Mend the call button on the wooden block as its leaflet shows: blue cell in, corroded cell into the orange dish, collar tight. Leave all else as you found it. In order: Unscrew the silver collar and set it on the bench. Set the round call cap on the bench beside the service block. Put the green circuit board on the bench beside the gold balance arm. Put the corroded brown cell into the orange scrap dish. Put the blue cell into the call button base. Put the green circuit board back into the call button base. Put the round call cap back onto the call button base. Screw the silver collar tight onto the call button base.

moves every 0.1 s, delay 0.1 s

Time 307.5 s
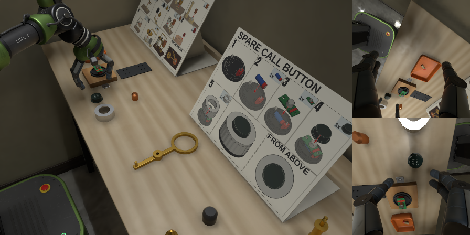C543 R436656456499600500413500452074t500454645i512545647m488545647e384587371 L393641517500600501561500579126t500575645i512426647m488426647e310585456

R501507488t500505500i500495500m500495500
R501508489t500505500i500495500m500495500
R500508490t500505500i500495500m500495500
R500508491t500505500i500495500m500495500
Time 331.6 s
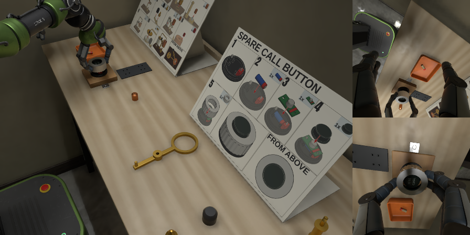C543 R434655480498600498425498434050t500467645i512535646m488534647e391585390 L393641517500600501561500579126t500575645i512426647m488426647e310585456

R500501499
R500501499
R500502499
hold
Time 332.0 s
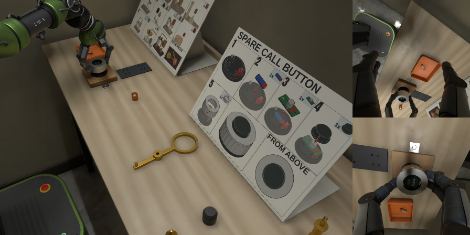C543 R434656480498600498425498434050t500467645i512535646m488534647e391585390 L393641517500600501561500579126t500575645i512426647m488426647e310585456

R499502499
hold
R499502499
hold
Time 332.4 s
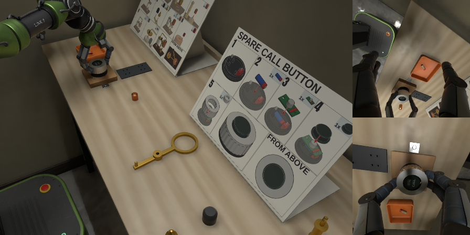C543 R434657480498600498425498434050t500467645i512535646m488534647e391585390 L393641517500600501561500579126t500575645i512426647m488426647e310585456

R499502499
hold
R499501500
R499501500
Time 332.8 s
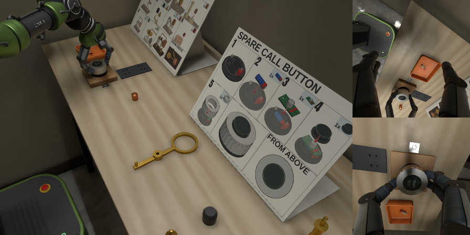C543 R434658480498600498425498434050t500467645i512535646m488534647e391585390 L393641517500600501561500579126t500575645i512426647m488426647e310585456

R500502499
hold
R499501499
R499501499
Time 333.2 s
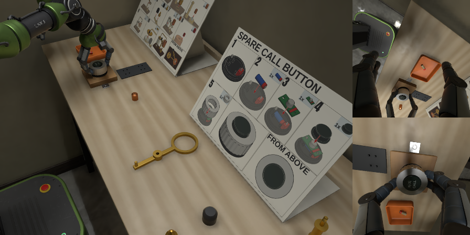C543 R434658480498600498425498434050t500466645i512535646m488533647e391585391 L393641517500600501561500579126t500575645i512426647m488426647e310585456

hold
R499502499
hold
R500499499
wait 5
R499500500500502500500
R500501500500505500500
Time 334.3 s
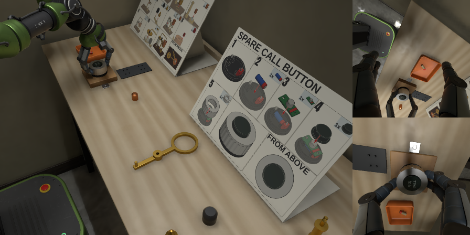C543 R434658480498600498425498434050t500466645i512535646m488533647e391585391 L393641517500600501561500579126t500575645i512426647m488426647e310585456

R500501499501510499500
R500501499501514499500
R499501499501517499500
R499501499500519500500
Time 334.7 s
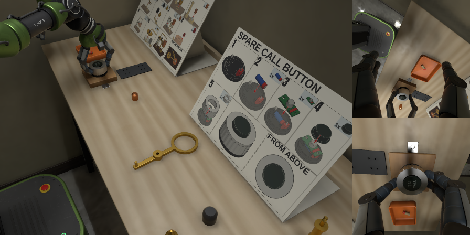C543 R434658480498600499417498444050t500466645i512535646m488533647e391585392 L393641517500600501561500579126t500575645i512426647m488426647e310585456

R499501499500521500500
R499501499500521499500
R499501499500521499500
R499501499500521499500
